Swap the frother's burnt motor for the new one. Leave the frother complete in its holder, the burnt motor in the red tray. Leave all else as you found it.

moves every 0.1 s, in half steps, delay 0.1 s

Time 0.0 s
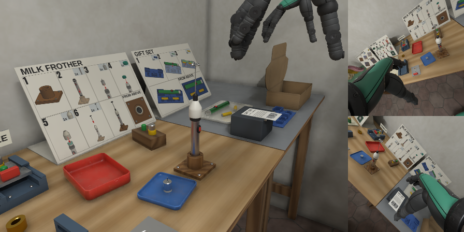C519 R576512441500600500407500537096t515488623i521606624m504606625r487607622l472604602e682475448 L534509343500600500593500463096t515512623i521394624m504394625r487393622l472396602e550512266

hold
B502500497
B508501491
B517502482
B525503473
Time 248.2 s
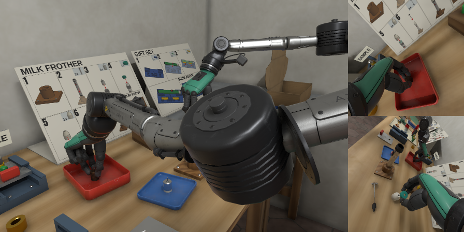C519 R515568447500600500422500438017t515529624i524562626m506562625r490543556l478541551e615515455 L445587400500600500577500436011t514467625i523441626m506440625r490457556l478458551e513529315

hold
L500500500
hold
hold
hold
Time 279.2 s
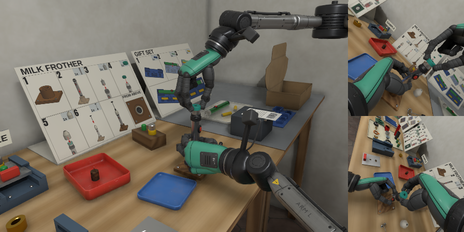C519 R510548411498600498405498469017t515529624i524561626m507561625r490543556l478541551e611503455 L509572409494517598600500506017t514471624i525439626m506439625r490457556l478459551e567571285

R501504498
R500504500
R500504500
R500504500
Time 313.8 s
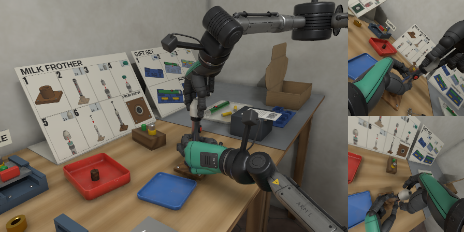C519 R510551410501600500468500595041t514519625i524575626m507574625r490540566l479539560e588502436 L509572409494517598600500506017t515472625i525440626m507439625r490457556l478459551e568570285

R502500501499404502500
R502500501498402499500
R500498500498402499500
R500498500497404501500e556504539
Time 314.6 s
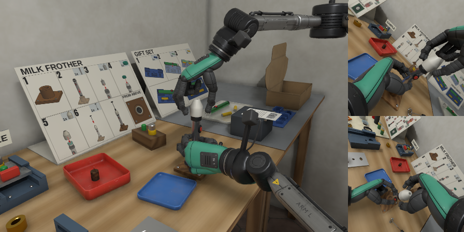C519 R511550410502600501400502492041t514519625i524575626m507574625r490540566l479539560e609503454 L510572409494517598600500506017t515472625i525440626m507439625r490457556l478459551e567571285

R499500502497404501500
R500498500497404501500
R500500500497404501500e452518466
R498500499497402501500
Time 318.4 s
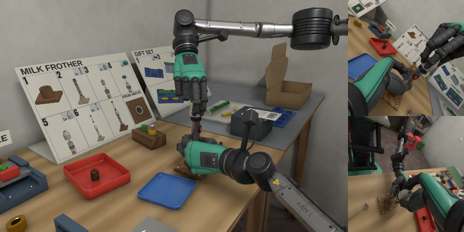C519 R511550411501600500511500401024t515526624i524565626m506566625r490542557l478542552e586507433 L510572409494517598600500506017t515472624i523440626m507439625r490457556l478459551e568570285

R500500500500540500500
R502500501500540500500
R501500498500542500500
R500500500500542500500
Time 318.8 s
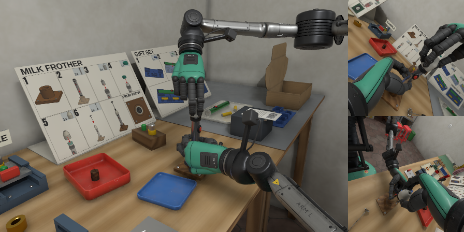C519 R510551411501600500487500401024t514526624i524565626m506566625r490542556l478542551e592508440 L510572409494517598600500506017t515471624i523439626m507439625r490457556l478459551e567570285

R500500500499542502500
R500500500499540502500t504519495r500501500
R500500500500540500500
R500500500500540500500e530492524
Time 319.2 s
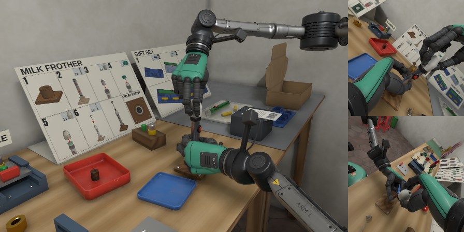C519 R510551411501600500459500409024t513526624i524564626m506566625r490542556l478542551e599509446 L510572409494517598600500506017t515471624i523439626m507439625r490457556l478459551e567570285

R500500500500542500500
R502500501500542500500
R500500500500540500500
R500500500500540500500
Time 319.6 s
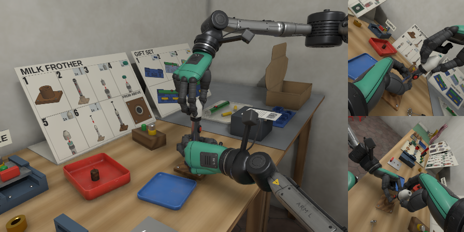C519 R510551411501600500434500425024t514526624i524564626m506565625r490543556l478542551e605508451 L510572409494517598600500506017t515471624i523439626m507439625r490457556l478459551e567570285

R501500498500542500500
R503500499502542501500
R503500499500540500500
R500500500500540500500e508480507
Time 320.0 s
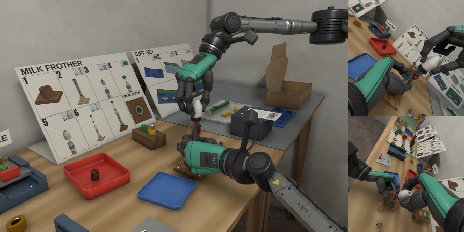C519 R511551411500600500416500446024t514526624i524564626m506566625r490543556l478542551e609506453 L510572409494517598600500506017t515471624i523439626m507439625r490457556l478459551e567570285

R500500500500542500500t505520495
R501500498500542500500
R501500498500542500500
R500500500500540500500
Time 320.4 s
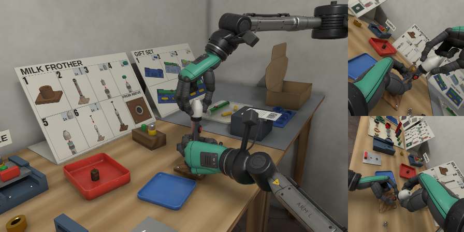C519 R511551410500600499404500472024t515526624i524565626m506566625r490543556l478542551e610503454 L510572409494517598600500506017t515471624i523440626m507439625r490457556l478459551e567571285

R500500500500540500500 Lt502481494i499511496m499508496
R500500500500542500500
R501500498501542498500
R501500498501542498500
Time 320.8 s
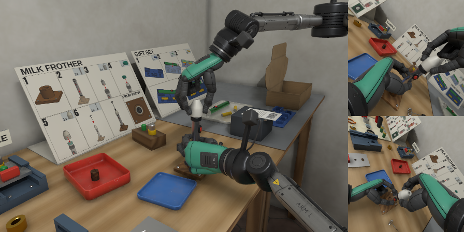C519 R510551411499600499400499501024t515526625i524565626m506565625r490543556l478542551e609501454 L510572409494517598600500506017t515471624i524440626m506439625r490457556l478459551e567571285

R501500498500540500500e481490489
R500500500500540500500
R500500500501540498500
R500502500501542498500
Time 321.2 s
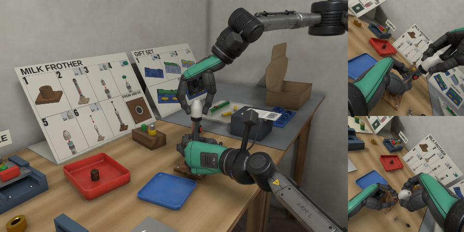C519 R510551410499600499404499529024t515526625i524565626m506565625r490543556l478542551e606500452 L510572409494517598600500506017t515471624i524440626m506439625r490457556l478459551e567571285

R500502500500542500500
R500502500500542500500
R500502500501540498500e472494477
R501500498501540498500
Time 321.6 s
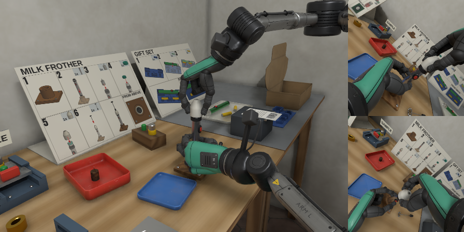C519 R510551411499600500417499555024t516526625i524565626m506565625r490543556l478542551e601500449 L510572409494517598600500506017t515471624i524440626m506439625r490457556l478459551e567571285

R501500498501540498500
R500502500500542500500t502519494
R500500500500542500500
R502500501500542500500
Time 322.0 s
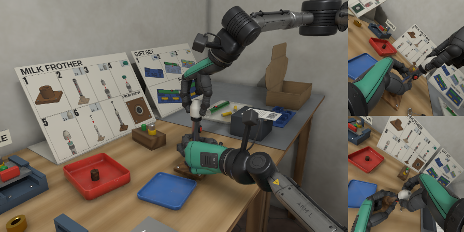C519 R510551411499600500435499576024t515526625i524565626m506565625r490543556l478542551e595500444 L510572409494517598600500506017t515471624i524440626m506439625r490457556l478459551e567570285

R501500498500540500500
R501502498501540498500e473498471
R501502498499540497500
R500502500500538500500
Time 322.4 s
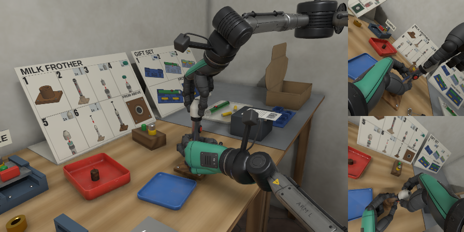C519 R510551411499600500460499592024t515526624i524565626m506566625r490543556l478542551e590500438 L510572409494517598600500506017t514471624i524440626m506439625r490457556l478459551e567570285

R500502500500526500500
hold
Lm500507497
hold
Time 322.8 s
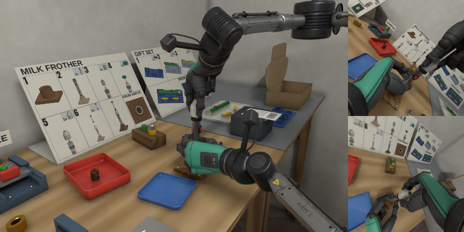C519 R510551411499600501478499597024t515526624i524565626m506566625r490543556l478542551e587501434 L510572409494517598600500506017t515472624i524440626m506439625r490457556l478459551e567570285

hold
Rt502510498i499494499m500496499
Rt499500500i500499500m500499500
Rt500499500i500501500m500501500
Rt500499500i500502500m500502500
Rt500498500i500502500m500502500
Rt500498500i500503500m500503500
Rt500494500i499509499m500507500r500499504l501498502
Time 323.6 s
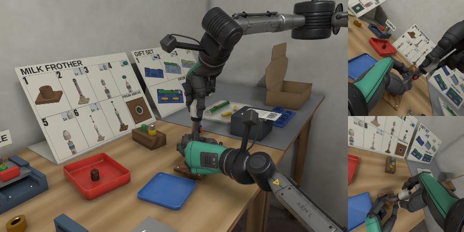C519 R510551411499600501477499597029t514524624i524568626m506568625r490543556l478542551e587501434 L510572409494517598600500506017t515472624i524440626m506439625r490457556l478459551e567570285

Rt501496500i499508499l500499502
Ri500505500m500504500r500498507l500499504
Rr500500504l500499503
Ri500499500r500501503l501498505
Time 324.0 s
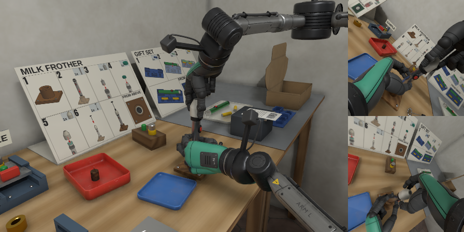C519 R510551411499600500477499597040t515520624i523576625m506575625r490542560l478541553e587501435 L510572409494517598600500506017t515472624i524440626m506439625r490457556l478459551e567571285

Rr500500502
Rr500500502l501499503
hold
Rr500499501l500500502
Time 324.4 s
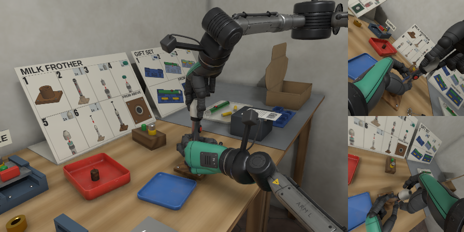C519 R510551411499600500477499597040t515519624i523574625m506575625r490541565l479539559e587501435 L510572409494517598600500506017t515472624i524440626m506439625r490457556l478459551e567571285

Rr500499501l500500501
R498498499498500499500
R497498501498492499500r500499501
R497500501498462499500
R499500502500428500500e545490551
R501500503500408500500
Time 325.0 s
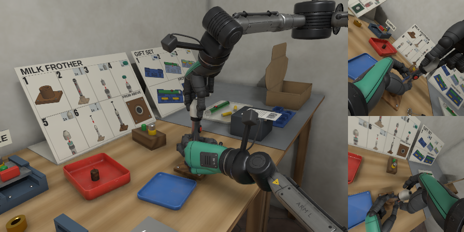C519 R510551410500600499468501595040t515519624i523574625m506575625r490540566l478539560e588501436 L509572409494517598600500506017t515472624i524440626m506439625r490457556l478459551e567571285

R502498501499404502500
R503500499497404501500e565500555
R502500501499404502500
R500500500499402502500
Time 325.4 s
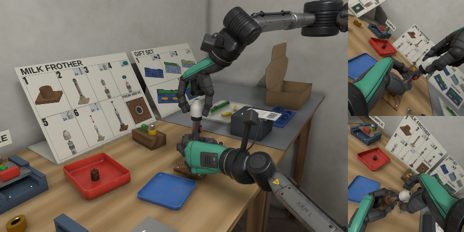C519 R510551411501600499417501556040t515519624i523574625m506575625r490540566l478539560e600500448 L510572409494517598600500506017t515472624i524440626m506439625r490457556l478459551e567570285

R500500500499402502500
R499498502497404501500
R499498502497404501500e516512509
R499500502497404501500
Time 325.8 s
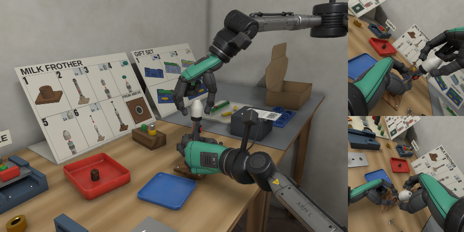C519 R510551411501600500400501492040t515519624i523574625m506575625r490540566l478539560e609502454 L510572409494517598600500506017t515472624i524440626m506439625r490457556l478459551e567570285

R499498502499404502500
R500500500499404502500
R500498500497404501500
R500500500498402499500
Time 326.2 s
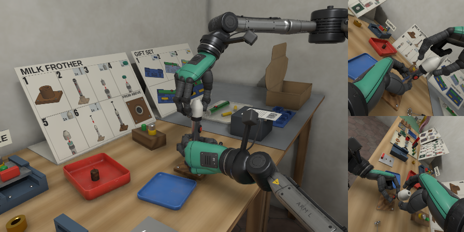C519 R510551411500600501427501432040t515519624i523574625m506575625r490540566l478539560e606507452 L510572409494517598600500506017t515472624i524440626m506439625r490457556l478459551e567571285

R500500500500402500500
R499500497500404500500e419486427
R501500498500410500500
R501498498500440500500
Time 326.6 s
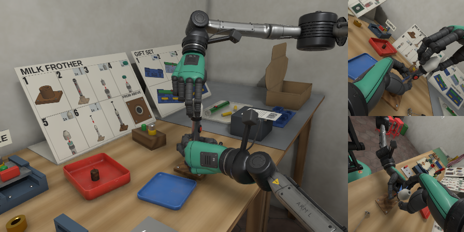C519 R510551411500600500485500401040t515519624i523574625m506575625r490540566l478539560e593508441 L510572409494517598600500506017t515472624i524440626m506439625r490457556l478459551e567571285

Li498511496m499506498
hold
hold
R500498500
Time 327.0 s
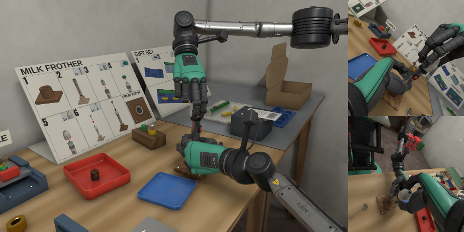C519 R510551411500600499511499401040t515519624i523574625m506575625r490540566l478539560e586506433 L510572409494517598600500506017t515471624i524440626m506439625r490457556l478459551e567570285

hold
hold
R498500499
hold
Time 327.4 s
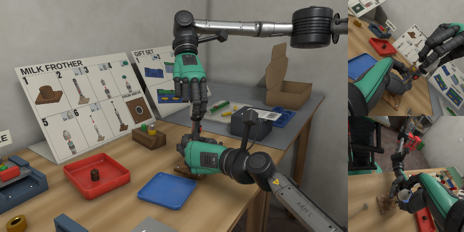C519 R510551411500600500511500401040t515519624i523574625m506575625r490540566l478539560e586506433 L510572409494517598600500506017t515471624i524440626m506439625r490457556l478459551e567570285

hold
hold
Rt500505500i500495500m500495500
hold
Rt500505500i500495500m500495500
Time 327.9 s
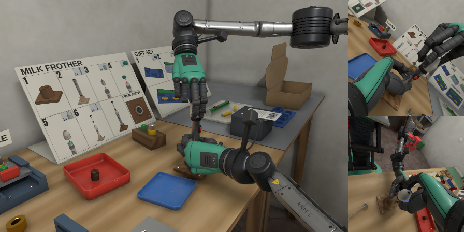C519 R510551411500600500511500401039t515520625i523574625m506574625r490540566l478539560e585506433 L510572409494517598600500506017t515471624i524440626m506439625r490457556l478459551e567570285

Rt500505500i500495500m500495500
Ri500495500m500495500
Rt500499500i500495500m500495500
Ri500501500m500495500
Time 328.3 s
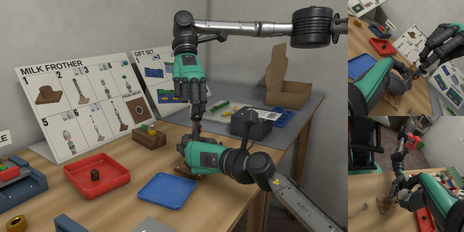C519 R510551411500600500511500401027t515525625i524568626m506567625r490540566l478539560e585506433 L510572409494517598600500506017t515471624i524440626m506439625r490457556l478459551e567570285

Rt500506499i500498499m500499499
Rt501515497i499495499m500497499r500501498l501501498
Rt501518496i499493498m500496498r500500497
R500498500t501513497l501500497
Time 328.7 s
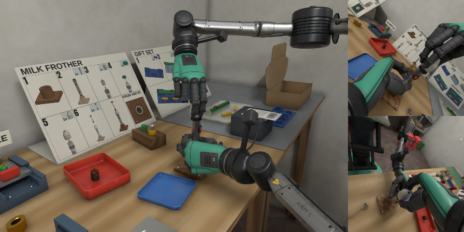C519 R510551411500600500511500401026t515525625i524567625m506565625r490540566l479539559e585506433 L510572409494517598600500506017t515471624i524440626m506439625r490457556l478459551e567570285

Rt501513497i499492498m500494498r500500497l501500497
Rr500500497
Rr500500497l500500498
Rr500500497l500500498
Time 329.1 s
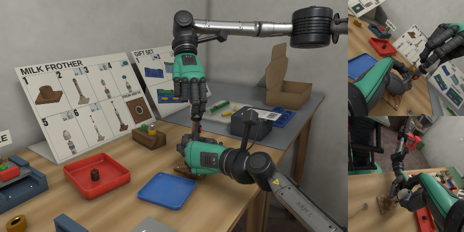C519 R510551411500600500511500401025t515526625i524567625m507565625r490540562l479540556e585506432 L510572409494517598600500506017t515471624i524440626m506439625r490457556l478459551e567570285

hold
Rr500501497l500501498
hold
hold
Rr500501498l500501498
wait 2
Rm499495498r499502499l500501500
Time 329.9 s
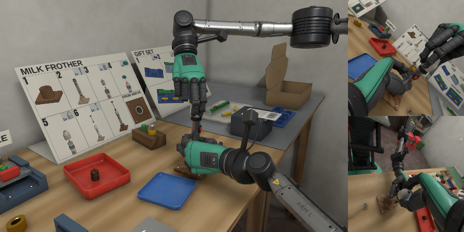C519 R510551411500600500511500401025t515526625i524567625m507565625r490541556l478541551e585506432 L510572409494517598600500506017t515471624i524440626m506439625r490457556l478459551e567570285

hold
R502500501
hold
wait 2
R500498500500516500500
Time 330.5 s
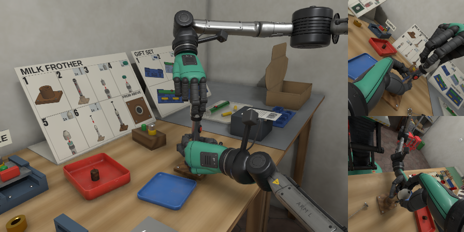C519 R510551411500600500511500401024t515526625i524567625m506565625r490543556l478542551e586506433 L510572409494517598600500506017t515471624i524440626m506439625r490457556l478459551e567570285

R501498498500532500500t502514496i499492498
R502498501500540500500
R502500501500540500500t503516496i499491498m500494498
R500500500500540500500t503514497i499492498m500495498e537502537
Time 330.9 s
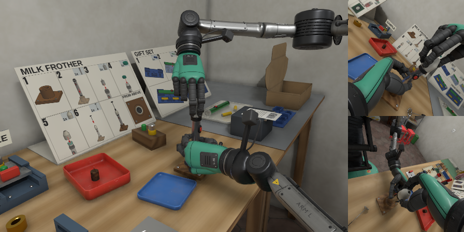C519 R510551411500600500494500400024t514526624i524567625m506565625r490543556l478542551e590508438 L510572409494517598600500506017t515471624i524440626m506439625r490457556l478459551e567570285

R500500500500542500500t503513497
R500498500499542502500
R500500500499542502500
R500500500500540500500
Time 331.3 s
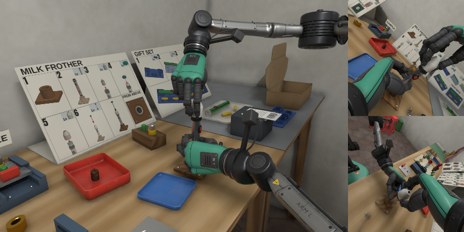C519 R510551411500600500465500406024t514526624i524567625m506565625r490543556l478542551e597508445 L510572409494517598600500506017t515471624i524440626m506439625r490457556l478459551e567570285

R501500498500540500500
R501500498500540500500 Li497512495
R500500500500542500500e528486520
R500500500500542500500
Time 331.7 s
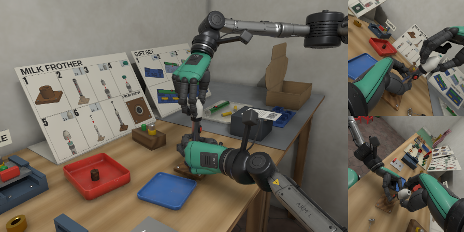C519 R510551411500600500441500420024t514526624i524566625m506565625r490543556l478542551e603508450 L510572409494517598600500506017t514471624i524440626m506439625r490457556l478459551e567570285

R500500500501540503500
R501500498500540500500
R501500498500540500500t504515496
R501500498500542500500i498491498m500495498
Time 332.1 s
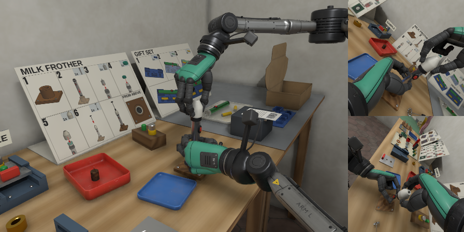C519 R510551411500600500420500440024t514526624i524566625m506565625r490543556l478542551e608505453 L510572409494517598600500506017t514471624i523440626m506439625r490457556l478459551e567570285

R500500500500542500500t504517495i498490497m500494497
R500500500500542500500t504519495i498489497m500493498
R501500498500540500500e503480502
R501500498500540500500
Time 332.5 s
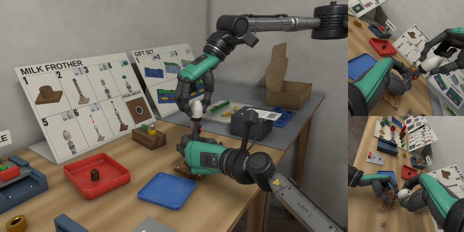C519 R510551411500600500406500465024t515526624i524566625m506564625r490543556l478542551e610503454 L510572409494517598600500506017t514471624i523440626m506439625r490457556l478459551e567570285

R501500498500542500500
R500500500500542500500
R500500500500542500500
R500500500500540500500
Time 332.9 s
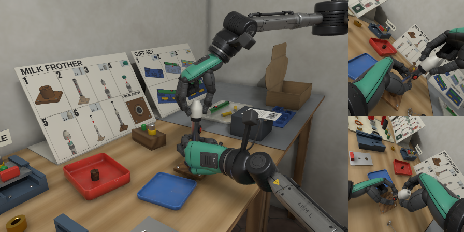C519 R510551411499600500400499493024t515526624i524566625m506564625r490543556l478542551e610500454 L510572409494517598600500506017t514471624i523440626m506439625r490457556l478459551e567570285

R501500498501540498500
R501500498501542498500
R501500498501542498500e479490488
R501500498500542500500
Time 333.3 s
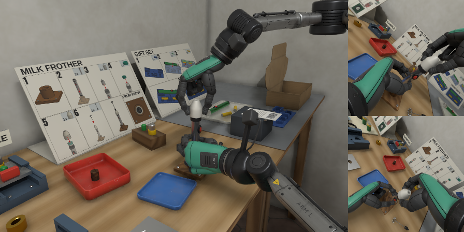C519 R510551411499600500402499521024t515526624i524566625m506564625r490543556l478542551e607499452 L510572409494517598600500506017t514471624i523439626m506439625r490457556l478459551e567570285

R500500500500540500500
R500500500501542498500
R500500500501542498500
R501500498501542498500
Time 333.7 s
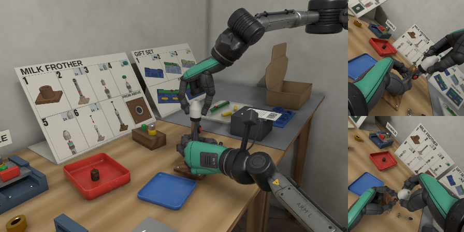C519 R510551411499600500412499548024t515527624i524566625m506564625r490543556l478542551e602499449 L509572409494517598600500506017t514471624i523439626m506439625r490457556l478459551e567571285

R501500498500540500500e472494477
R500500500501542498500
R500500500501542498500
R500500500501542498500
